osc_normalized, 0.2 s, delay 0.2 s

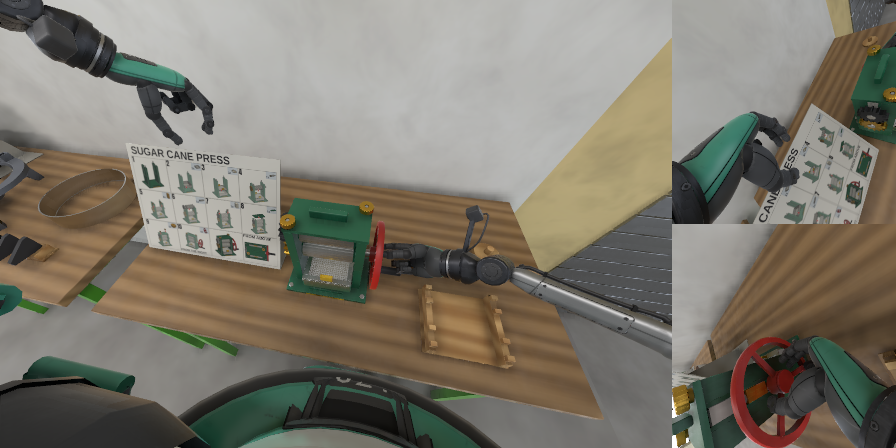R 397 -40 120, -8 99 -10, 64 -3 -77, 54, tips 15 12 124, 24 81 125, 6 82 126, -10 41 65, -22 40 58. L 461 369 352, 1 -2 -100, -80 60 -3, 43, tips 16 -18 125, 24 -76 125, 7 -76 125, -10 -41 66, -21 -39 59. Base. Head 10 48. Camera 94 14 573, 63 12 -77, 17 -98 -1

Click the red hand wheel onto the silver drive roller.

[0.001, -0.034, 0.005, 0.000, 0.000, 0.000, -0.14, 0.000, 0.000, 0.000, 0.000, 0.000, 0.000, 0.000, 0.000, 0.000, 0.000, 0.000, 0.000, 0.006, -0.007, 0.003, 0.000, 0.000, 0.000, 0.000, 0.000, 0.000, 0.11, 0.000, 0.000, 0.000, 0.000, 0.000, 0.000, 0.000, 0.000, 0.000, 0.000, 0.000, 0.000, 0.000, 0.000, 0.000, 0.000, 0.000, 0.000, 0.000, 0.000]
